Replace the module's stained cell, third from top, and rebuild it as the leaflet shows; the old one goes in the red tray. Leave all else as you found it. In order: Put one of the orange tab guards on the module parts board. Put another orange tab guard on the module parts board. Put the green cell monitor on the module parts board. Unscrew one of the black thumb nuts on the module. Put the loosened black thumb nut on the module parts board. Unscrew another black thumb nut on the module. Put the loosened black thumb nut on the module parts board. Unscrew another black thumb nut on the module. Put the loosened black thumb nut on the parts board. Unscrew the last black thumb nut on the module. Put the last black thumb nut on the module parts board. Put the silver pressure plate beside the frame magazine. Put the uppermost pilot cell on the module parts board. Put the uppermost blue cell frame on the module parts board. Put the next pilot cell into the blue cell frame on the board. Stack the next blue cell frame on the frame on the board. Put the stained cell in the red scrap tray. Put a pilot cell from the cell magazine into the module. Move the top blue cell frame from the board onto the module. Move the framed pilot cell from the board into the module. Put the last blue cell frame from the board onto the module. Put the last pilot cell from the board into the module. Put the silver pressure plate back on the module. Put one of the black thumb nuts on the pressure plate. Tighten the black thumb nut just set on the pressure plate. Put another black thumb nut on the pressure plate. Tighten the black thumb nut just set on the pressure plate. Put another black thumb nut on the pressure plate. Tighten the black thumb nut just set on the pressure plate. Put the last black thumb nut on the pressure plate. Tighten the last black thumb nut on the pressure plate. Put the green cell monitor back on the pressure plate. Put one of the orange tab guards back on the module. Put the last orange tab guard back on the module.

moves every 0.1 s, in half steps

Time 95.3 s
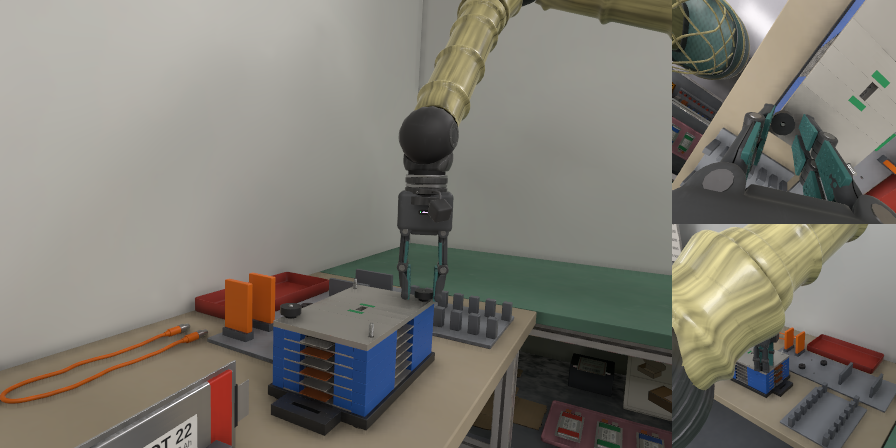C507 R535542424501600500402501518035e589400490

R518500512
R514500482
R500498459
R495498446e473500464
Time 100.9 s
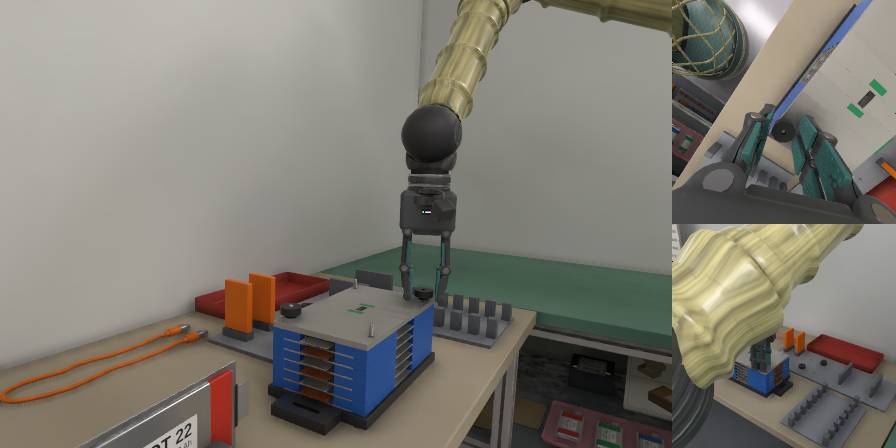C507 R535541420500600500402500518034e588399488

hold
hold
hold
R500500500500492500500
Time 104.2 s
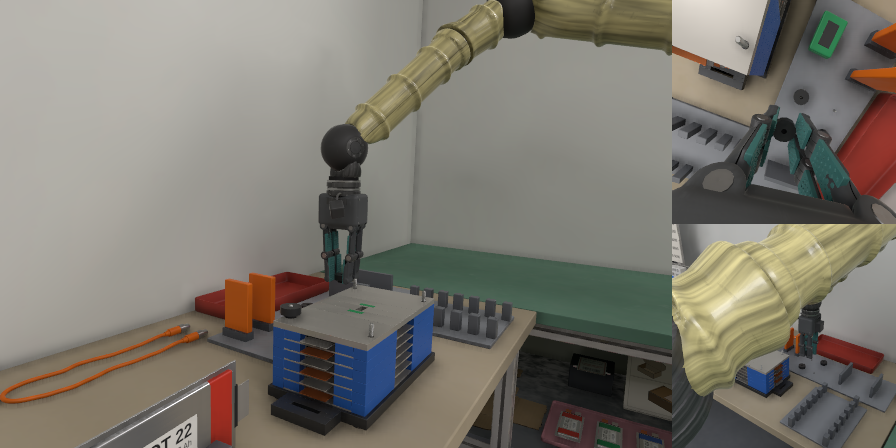C507 R503548460501600500411501545024e589413497

R486566518502516502500e479546494
R489552514500512502500
R494536509500508500500
R497522505500504500500
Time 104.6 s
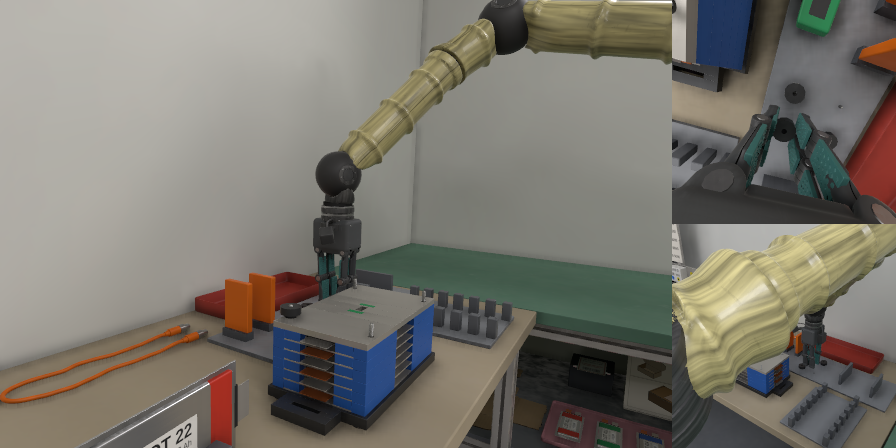C507 R501558463501600500415501553024e586422497

R498508502
R500502500
hold
hold
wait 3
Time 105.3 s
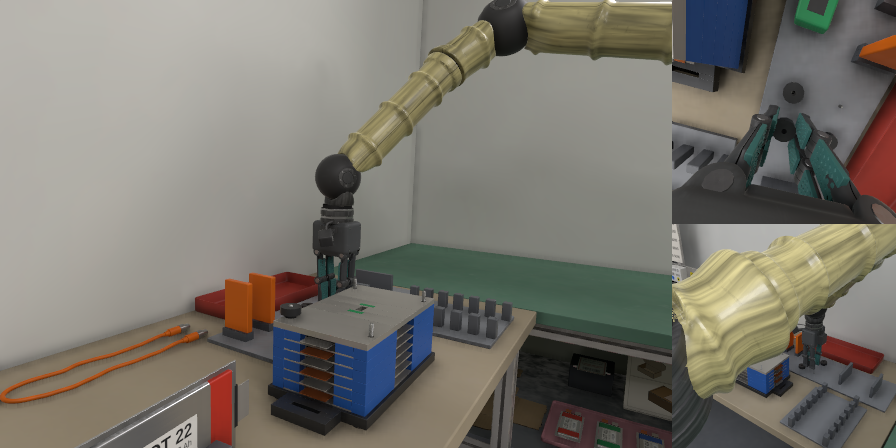C507 R500559464500600500415500553024e585422496

R505502505
R508508512
R509516514
R508524512
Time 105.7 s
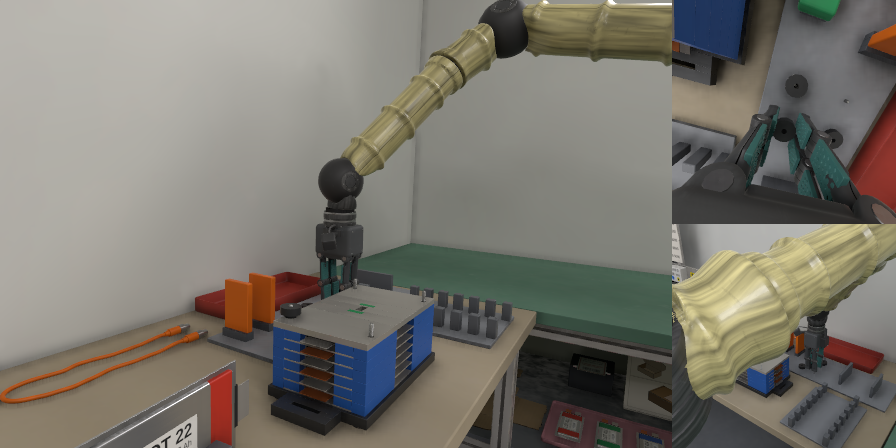C507 R502561466500600500415500553024e586423497

R505526505
R502522500
R500516500
R500512500
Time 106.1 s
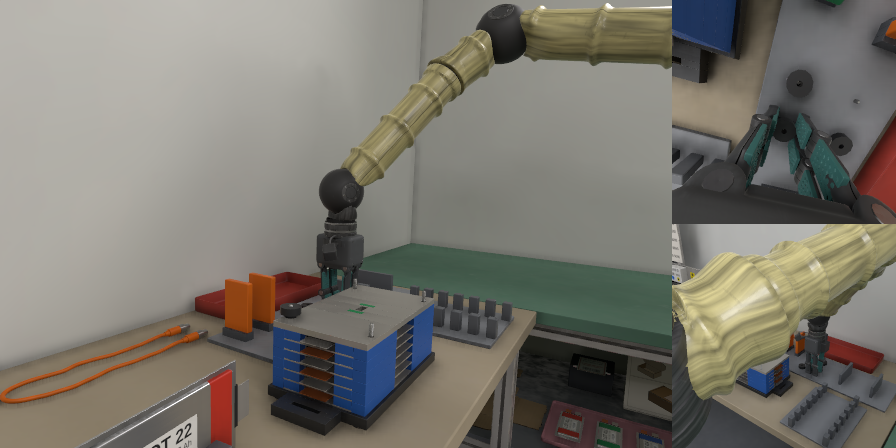C507 R502566467500600500415500553024e585426497

R500508498
hold
hold
R500500500
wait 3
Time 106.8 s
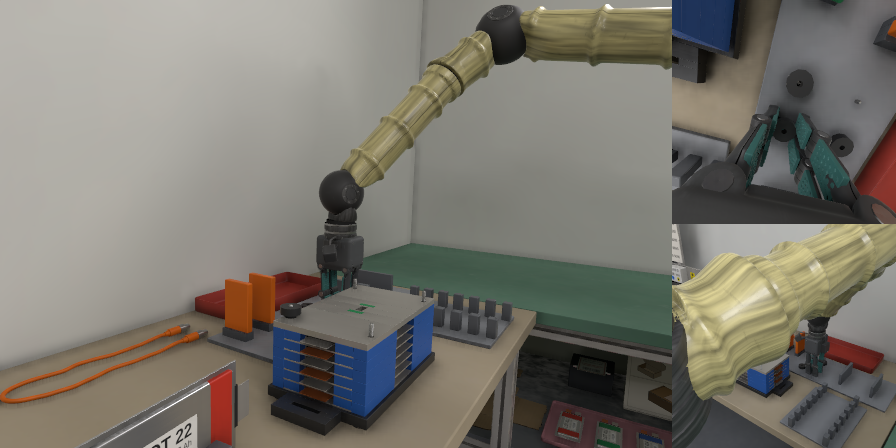C507 R502566467500600500415500553024e585427497

R500500498500500500516
hold
hold
hold
R500496500
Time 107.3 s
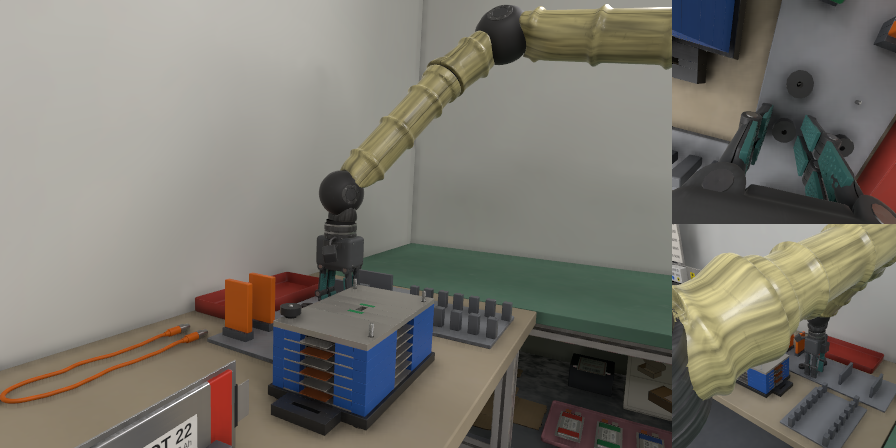C507 R502566467500600500415500553040e585427497

R500488500
R501472496500502500500
R498450489500504500500
R494432478500508500500
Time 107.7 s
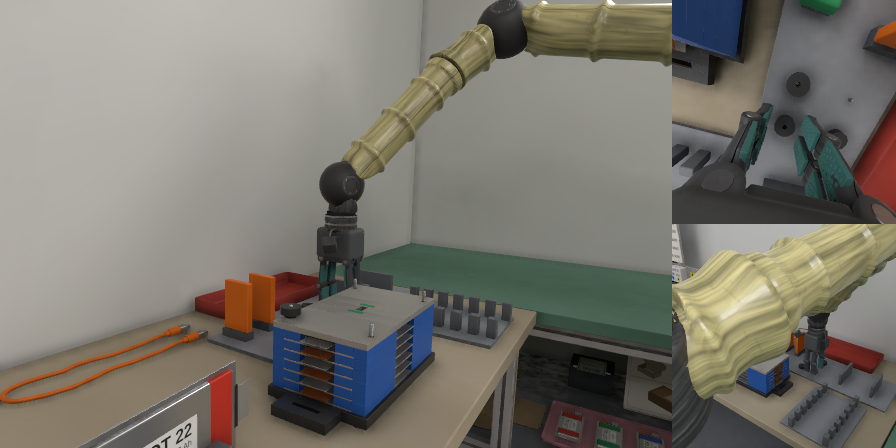C507 R502560466500600500416500554040e586422497

R491418463500512500500e508446489
R489414453500516500500e506444483
R486416446500520500500e499444473
R484424438500522500500e493448464
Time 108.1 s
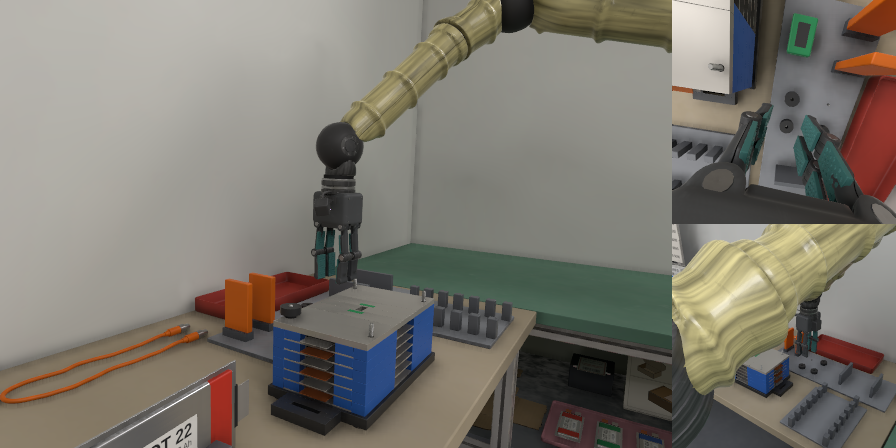C507 R500545458499600500422500562040e587410493

R482440429500524498500e484458456
R480460420500528498500e474470446
R478478410500532500500e466478436
R477490403500534500500e460486428
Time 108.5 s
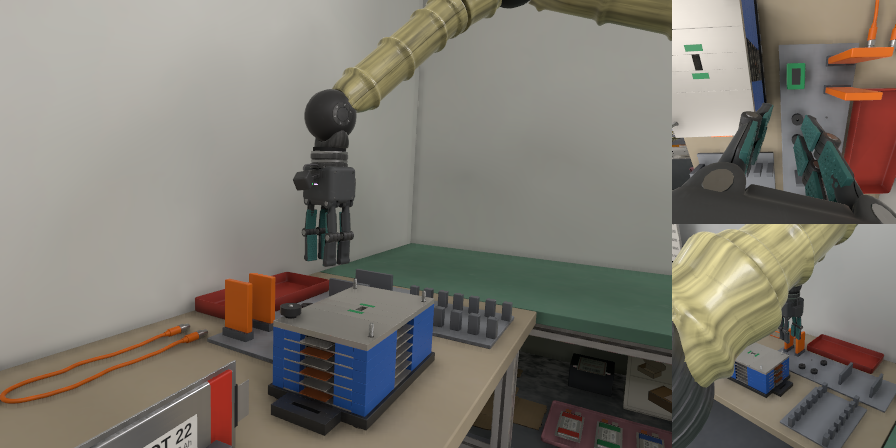C507 R496533442500600500436500577040e582402481

R476496399500536500500e459490422
R474500399500536500500e460494418
R476502399500536500500e462498419
R476500405500534500500e467500424
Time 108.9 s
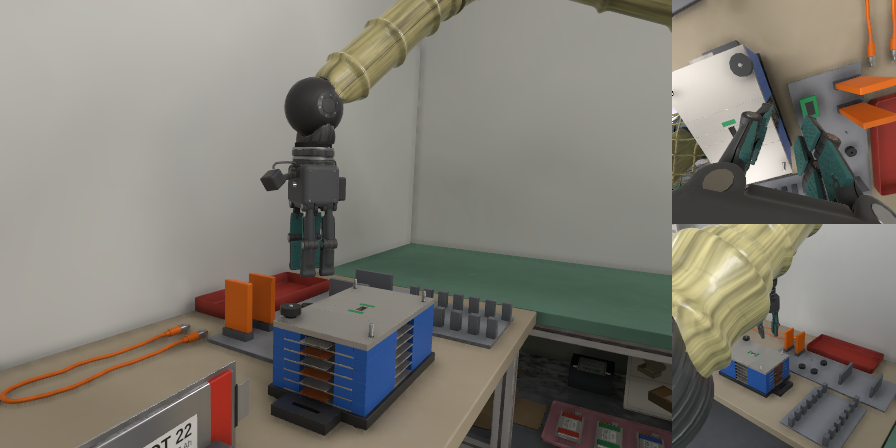C507 R490533417500600500462500593040e573401463

R481500414500530500500e474500429
R482500427500526502500e478502438
R487502444500520502500
R490504459500516500500
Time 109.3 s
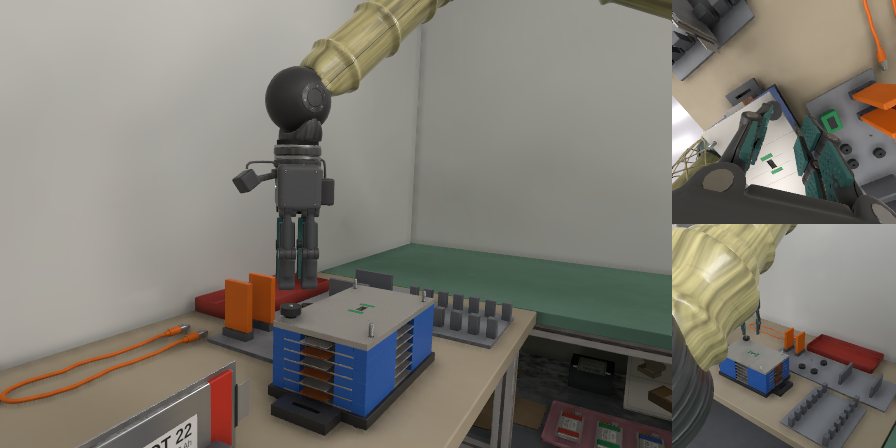C507 R487533401500600501481499598040e568401449

R493504474500510500500
R497504485
R499500494500502502500
hold
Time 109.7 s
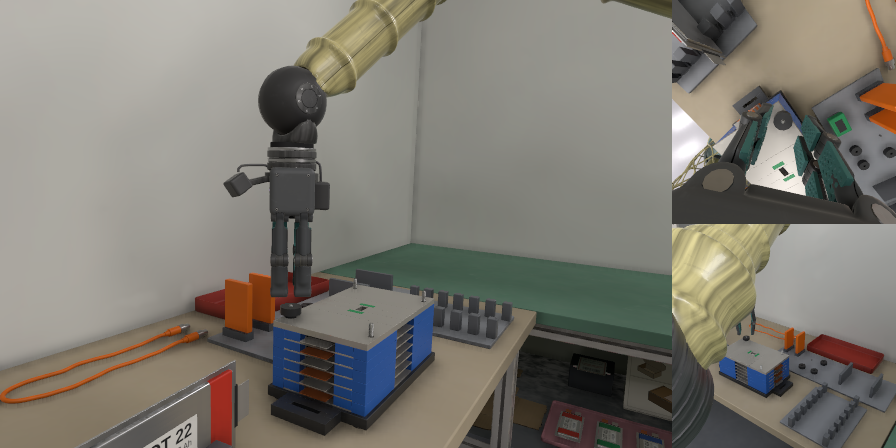C507 R486534397500600501487499599040e567401446

hold
hold
hold
hold
hold
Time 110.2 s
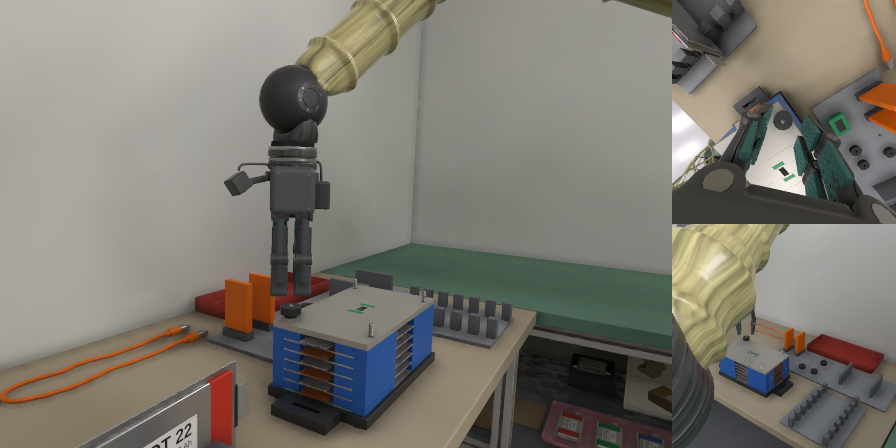C507 R486534397500600501487499599040e567401446

R502510498498500500500
R502520498498498498500
R502530498
R500534498
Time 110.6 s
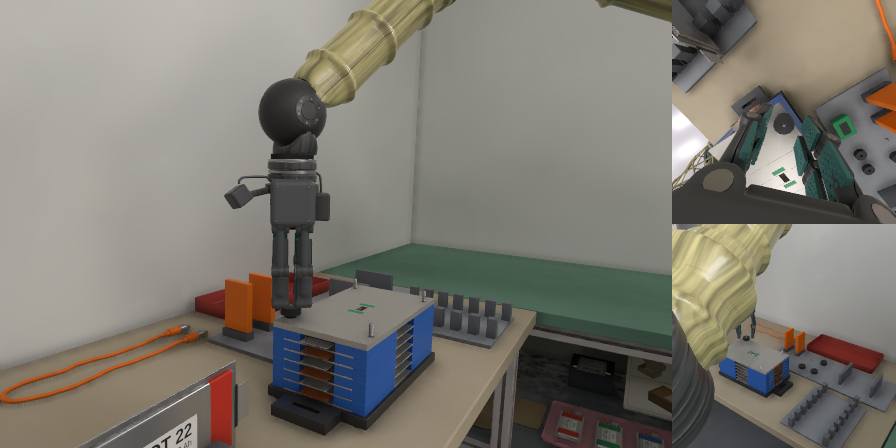C507 R486538397501600500486500599040e565404446

R500530498
R500518500
R500506500
hold
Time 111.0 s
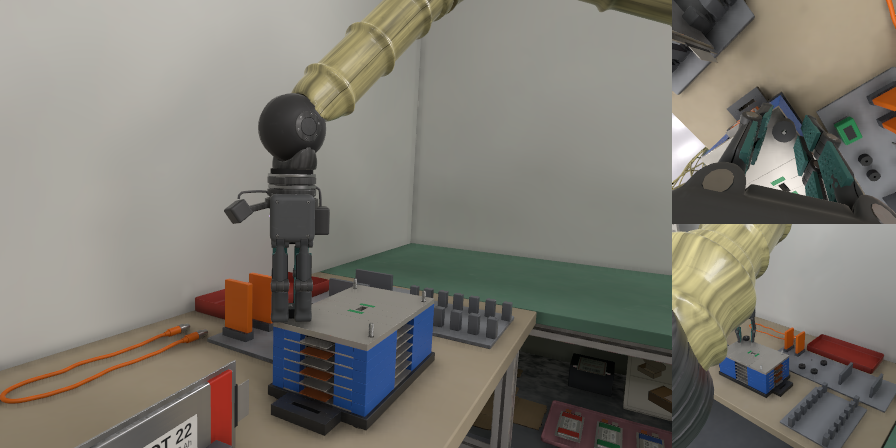C507 R486542397501600500486500599040e564407445

R500500500500500500481
R500500500
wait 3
R500498498500500500496
hold
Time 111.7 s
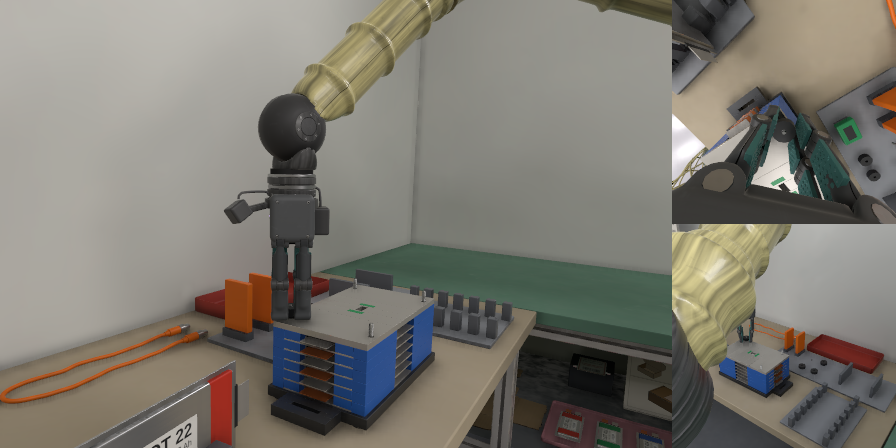C507 R486542397501600500486500599024e564407445

hold
R502498498500454500500e501516527
R502498498498408502500
R502498498498392500500
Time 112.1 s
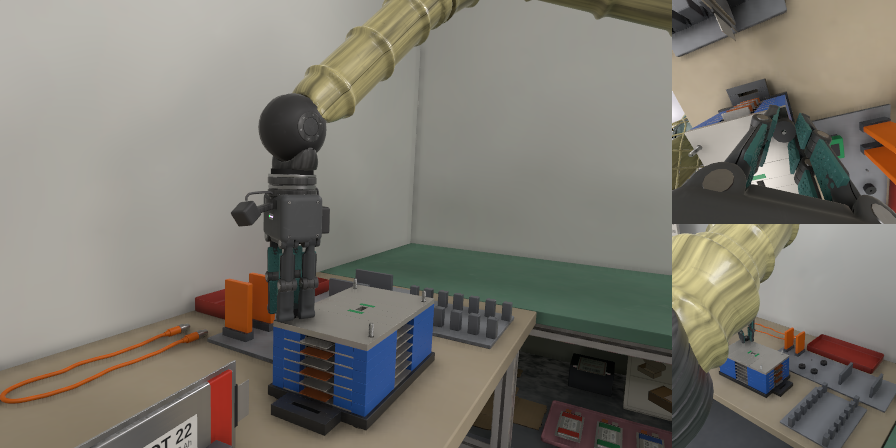C507 R486542397500600500445500584024e564410449

R502500498498390500500e503536546
R500500498498388500500
R502500498498398500500e504534540
R502500498498436500500
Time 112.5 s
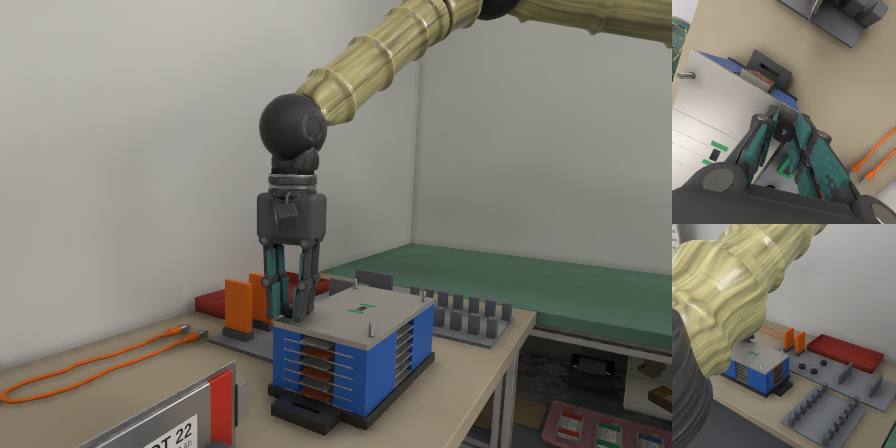C507 R486542397500600501404500528024e565417457

R500500498498478500500
hold
hold
R502500498498500500510
